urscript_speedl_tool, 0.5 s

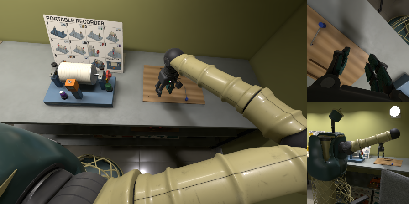R 130 634 447, -1 100 0, -91 -1 -41, 54. Base. Camera 752, 10 86 50, 99 -11 0

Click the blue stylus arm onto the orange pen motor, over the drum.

speedl(in_tool([0.083, -0.238, 0.078, -0.01, 0.00, 0.63]), a=5)
rq_move(133)
set_base([0.000, 0.000, 0.000])
